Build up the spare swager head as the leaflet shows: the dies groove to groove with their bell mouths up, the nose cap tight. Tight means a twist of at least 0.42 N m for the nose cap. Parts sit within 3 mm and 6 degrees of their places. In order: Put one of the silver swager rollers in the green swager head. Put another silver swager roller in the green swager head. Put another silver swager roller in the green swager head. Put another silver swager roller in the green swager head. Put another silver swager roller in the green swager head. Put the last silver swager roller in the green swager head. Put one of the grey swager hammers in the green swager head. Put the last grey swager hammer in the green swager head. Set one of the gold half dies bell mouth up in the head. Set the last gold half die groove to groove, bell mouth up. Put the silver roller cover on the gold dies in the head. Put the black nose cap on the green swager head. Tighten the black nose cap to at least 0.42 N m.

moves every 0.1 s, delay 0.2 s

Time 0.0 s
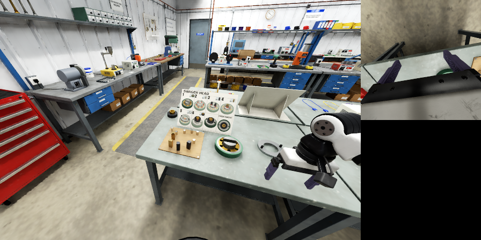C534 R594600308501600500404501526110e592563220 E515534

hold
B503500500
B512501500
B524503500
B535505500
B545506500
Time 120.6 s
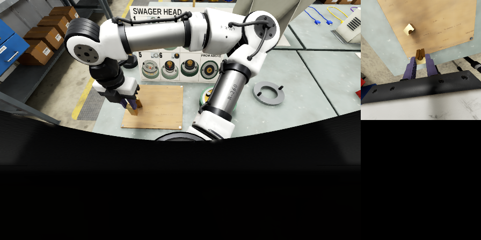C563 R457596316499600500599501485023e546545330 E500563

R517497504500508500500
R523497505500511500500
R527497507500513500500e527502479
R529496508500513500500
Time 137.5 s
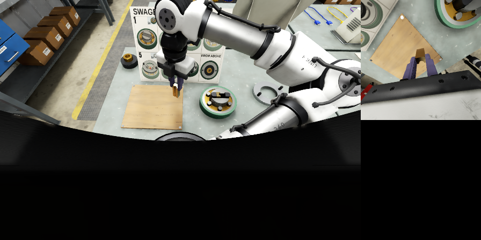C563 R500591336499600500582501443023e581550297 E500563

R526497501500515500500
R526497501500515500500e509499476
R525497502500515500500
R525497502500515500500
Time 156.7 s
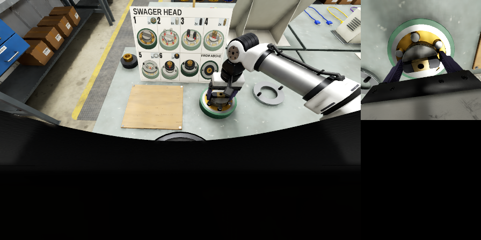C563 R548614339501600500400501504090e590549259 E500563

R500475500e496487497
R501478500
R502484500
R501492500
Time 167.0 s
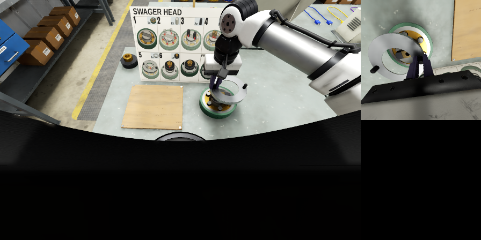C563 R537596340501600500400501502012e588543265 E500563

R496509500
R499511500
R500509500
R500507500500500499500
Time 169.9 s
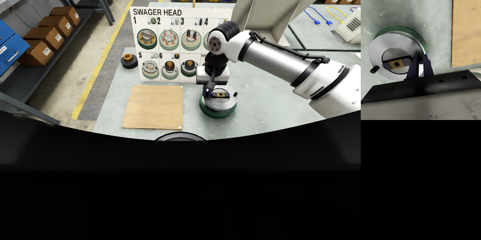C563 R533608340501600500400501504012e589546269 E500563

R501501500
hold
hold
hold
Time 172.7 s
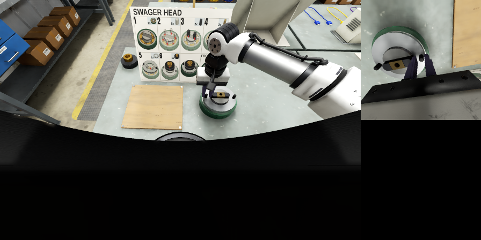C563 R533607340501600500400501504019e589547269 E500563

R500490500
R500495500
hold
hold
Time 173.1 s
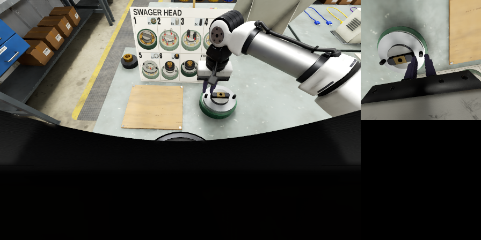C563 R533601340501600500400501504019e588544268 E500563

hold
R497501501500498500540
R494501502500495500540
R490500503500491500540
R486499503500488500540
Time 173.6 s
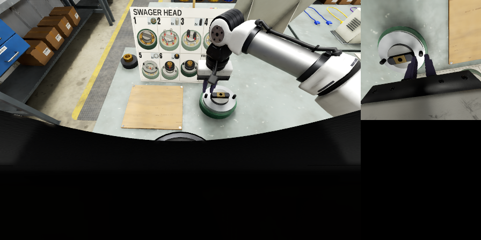C563 R533601340501600500400501504019e588544268 E500563

R483499503500485500539
R482499504500484500500e496501517
R482499504500483500500
R482499504500483500500
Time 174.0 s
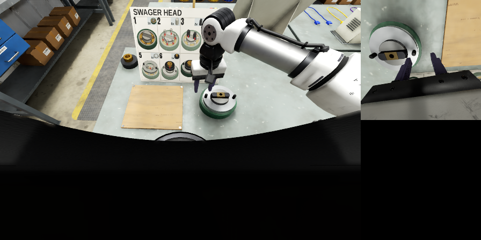C563 R527601341501600500401501486056e587545274 E500563

R482500504500483500500
R481500503500484500500e495501517
R481499503500484500500
R481498504500483500500
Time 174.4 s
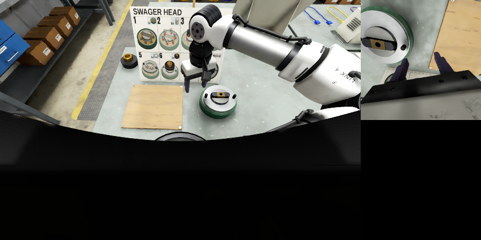C563 R519600343501600501408501461066e585546282 E500563

R481498504500483501500
R482498504500483501500
R482499504500484500500e492499518
R481499504500484500500
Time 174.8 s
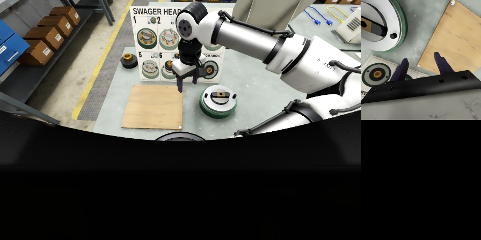C563 R510600345501600501420501439066e583547290 E500563

R480499503500483500500
R480499504500483500500
R481499504500484500500
R481499503500484500500
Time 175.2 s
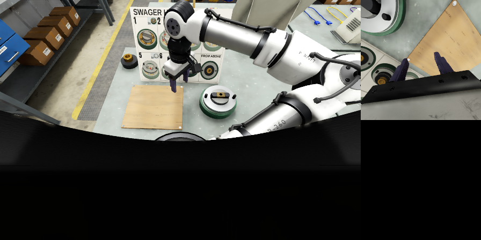C563 R502600346500600501438501421066e579548298 E500563

R481499503500483500500e488500517
R481499503500483500500
R481500503501483500500
R481500504501484500500
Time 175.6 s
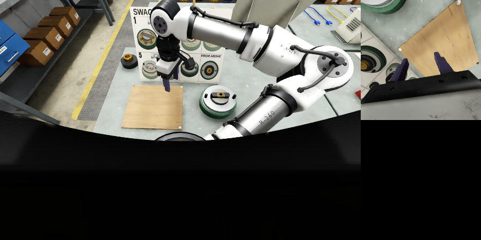C563 R493599348500600501460501408066e574548307 E500563

R481499504500484500500
R481499503500483500500
R482499503500483500500e487501514
R482499504500484500500
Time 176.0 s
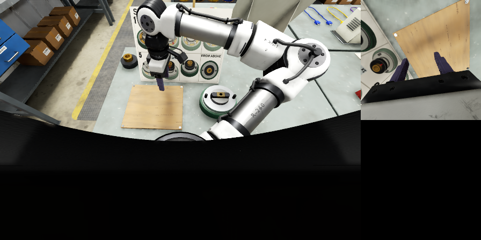C563 R485599349500600501484501401066e568550314 E500563

R482499503500484500500
R482499503500483501500
R482498504500483501500
R481498504500484500500e484500513
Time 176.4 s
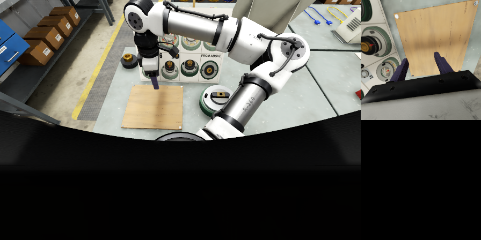C563 R477598350500600501509501400066e562551321 E500563

R481499504500484500500
R481500503500483500500
R482500503500483500500
R482499503500483500500
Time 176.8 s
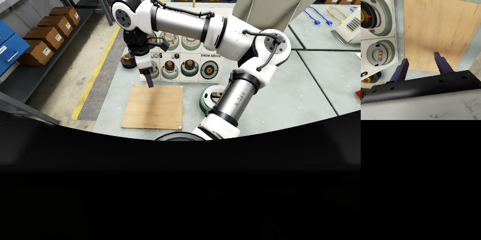C563 R469597352499600501534501406066e555552327 E500563

R481499504501484500500e483500510
R481499504501484500500
R481499504500483500500
R481499504500483500500
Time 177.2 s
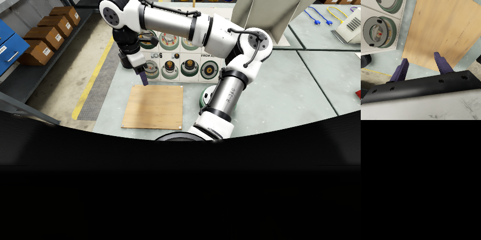C563 R461597353499600501556501417066e548553332 E500563

R481499504500484500500e483500509
R481499503500484500500
R482500504500483500500
R482500504500483501500
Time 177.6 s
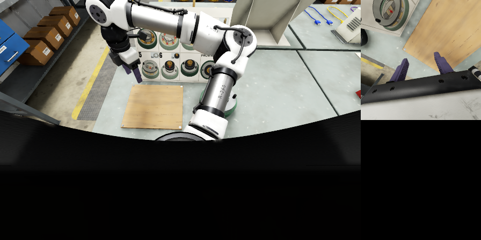C563 R452597355499600501575501434066e540554336 E500563

R482499504500484501500
R482499503500485500500
R484500504501486500500e484499504
R486501506501488500500
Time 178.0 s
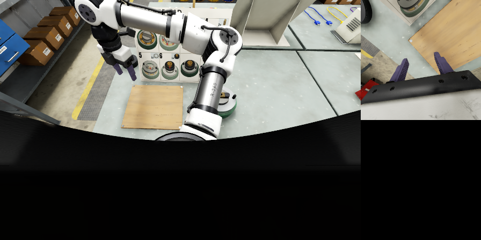C563 R444597356499600500589501455066e532556340 E500563

R488501508500491500500
R489501511500493500500
R489502515500494500500
R488503519500494500500
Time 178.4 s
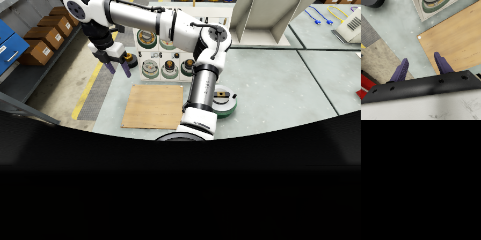C563 R438596359499600500596501472066e525555342 E500563

R486504526500493500500e482501504
R484504532501492500500
R483504534501492501500
R482505534500492501500
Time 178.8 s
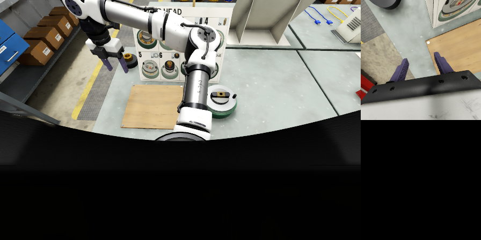C563 R433598367499600499598501482066e518557343 E500563

R484505532500493500500
R487505528501495500500e477499501
R492504525501496500500
R496503524501497500500
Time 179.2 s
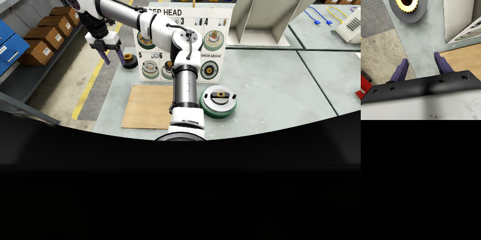C563 R426600382499600499600501494066e506559345 E500563

R500504525501498500500
R503504527
R506505530
R507507532
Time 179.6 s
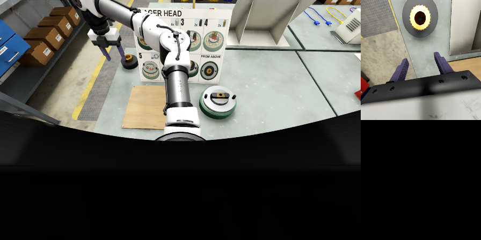C563 R424602392499600499600501499066e499560345 E500563

R508506530
R507505525
R504503517
R502502510
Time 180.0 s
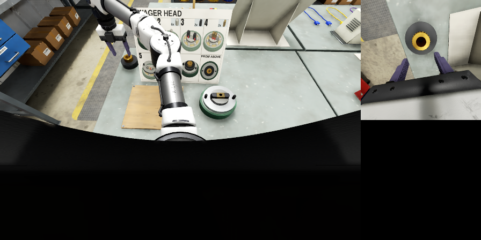C563 R427605406499600500600501499066e491561344 E500563

R502501505
hold
hold
hold
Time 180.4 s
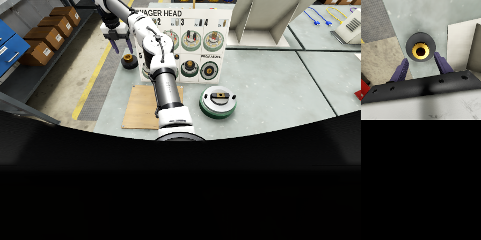C563 R428606411499600500600501498066e487562344 E500563

hold
R499504501
R500510503
R500514503
R501515503
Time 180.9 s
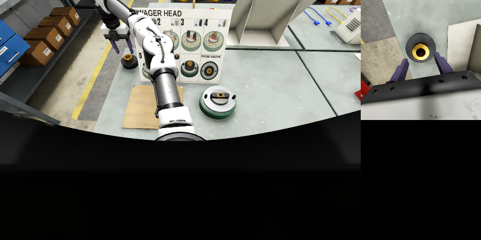C563 R428607411499600500600501498066e487562344 E500563

R500516502
R500516501
R500513501e502503500
R501509501
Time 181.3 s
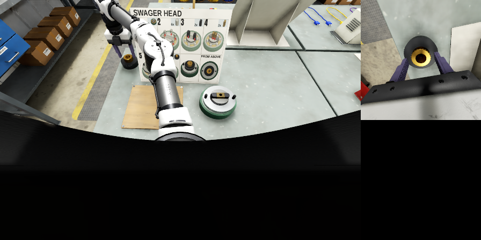C563 R428614412499600500600501498066e486566344 E500563

R500504500
hold
R500500500
hold
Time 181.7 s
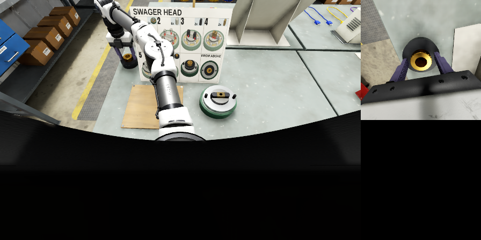C563 R428616412499600500600501498066e487566344 E500563

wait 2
R500500500500500500460
R500500500500500500460
R500500500500500500460
hold
R500500500500500500460
R500500500500500500490
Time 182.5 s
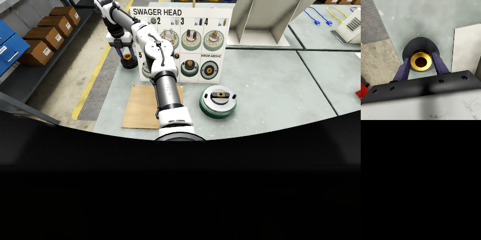C563 R428616412499600500600501498049e487566344 E500563

R500500500500500500490
R500500500500500500490
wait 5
R499494500
R498487499
R497479498
R497477496
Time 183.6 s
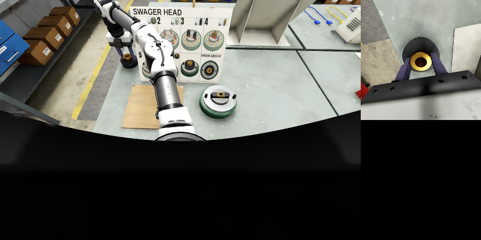C563 R428615412499600500600501498049e487566344 E500563

R498479493
R498483490
R497486484
R495489477
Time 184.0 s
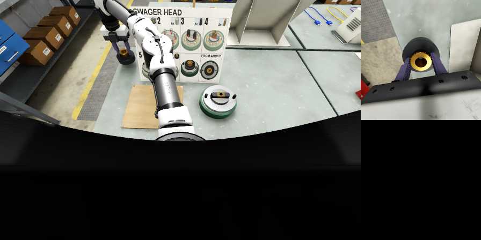C563 R427607410499600500600501498049e486562344 E500563

R494489469e522494502
R493489464
R496489463499499500500
R500489465e521494500
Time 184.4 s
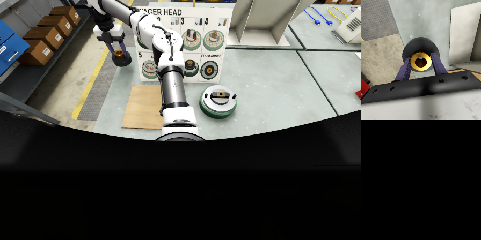C563 R425603399499600501600501498049e494560345 E500563

R505490467
R508490467
R512491464500499501500e527496498
R516491461
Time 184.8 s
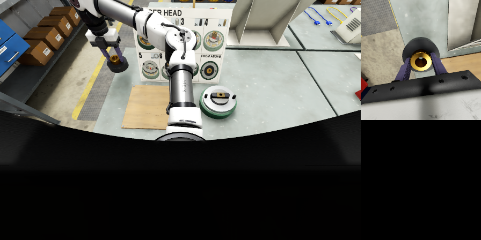C563 R425600384499600500600501499049e503559345 E500563

R519491461499499500500e530495496
R521491463e529487493
R522492468499498500500e530481490
R524493472
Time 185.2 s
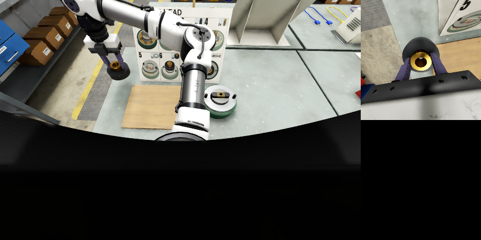C563 R432596368499600500600501501049e516557344 E500563

R526493477500498500500e529493491
R528495480
R532496484499498500500
R536497487499497500500e535502486
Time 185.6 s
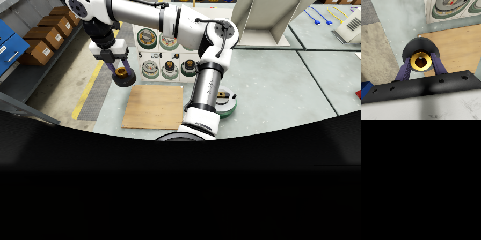C563 R443594356499600501600501503049e529552340 E500563

R540497489499497500500
R542497490500497500500e539501480
R543498490500496500500e540490473
R544498490500496500500e540490469
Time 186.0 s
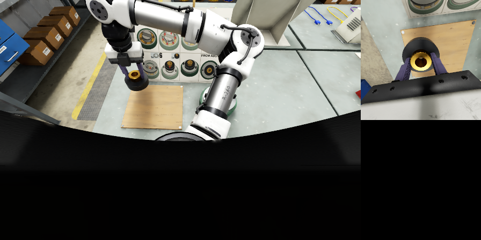C563 R459593350499600500600501507049e544553334 E500563

R544497489499497500500
R544497489499497500500e535507471
R544497491500497499500e534497464
R544496491500497499500e532491459
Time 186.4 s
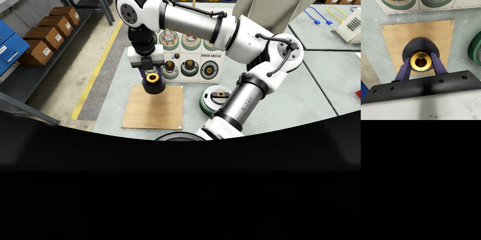C563 R478593346498600500599502513049e561551321 E500563

R544496490500496500500e531498460
R545497491500497500500e529505461
R546499493500498500500e525497456
R546500495500498500500e522498455
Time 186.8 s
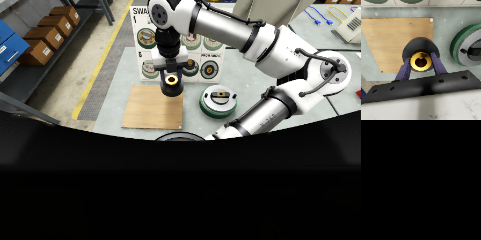C563 R497593342499600500598501518049e576551305 E500563

R545499495500498500500
R544499496499498500500e515502461
R545499499500498499500e511492459
R545499500500498499500e509498464
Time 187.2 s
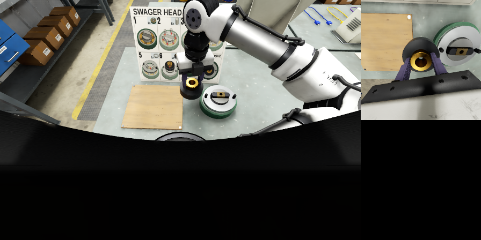C563 R517593339498600500598502521049e586553287 E500563

R543500499
R540500499500499500500e507511474
R534499498
R527499498
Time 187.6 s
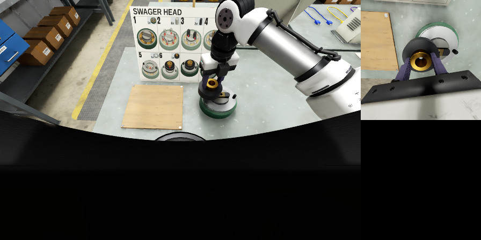C563 R536594339499600500597501524049e590554271 E500563

R518499499500499500500e502503490
R511498499
hold
R501498500
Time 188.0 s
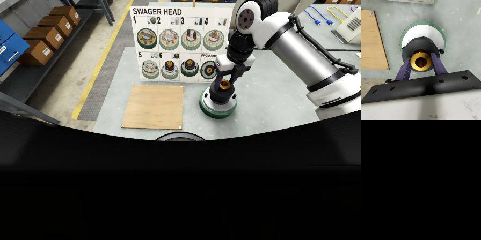C563 R547594338498600500597502525049e592557264 E500563

hold
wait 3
R500500500
R501503501
R501504501
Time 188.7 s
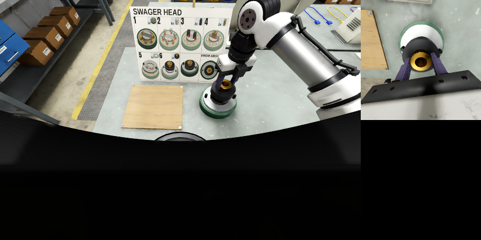C563 R547594338499600500597501525049e592557263 E500563

R501504500
R500503500
R500502500
hold
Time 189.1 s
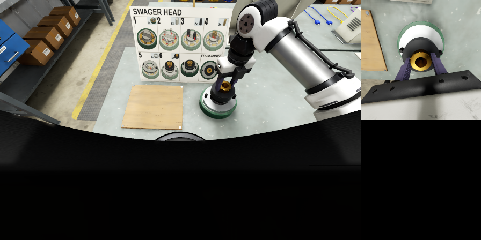C563 R548596338499600500597501525049e592559263 E500563

hold
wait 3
R500501499
R500503499
R500503500
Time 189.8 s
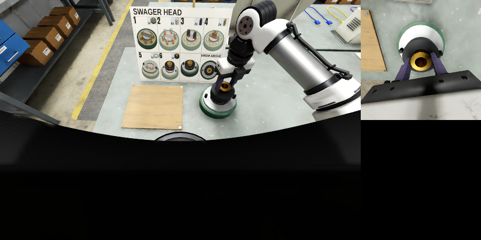C563 R548597338499600500597501525049e592559263 E500563

R500502500e500498499
hold
hold
hold
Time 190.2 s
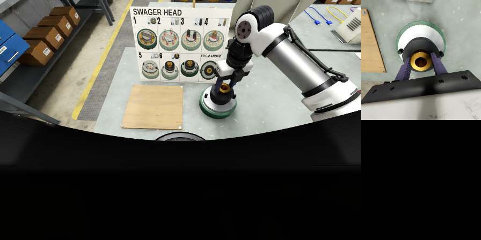C563 R548600338499600500597501525049e593560263 E500563

hold
hold
R500498499
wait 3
R500500500
R500502500
R500503500
R500502500
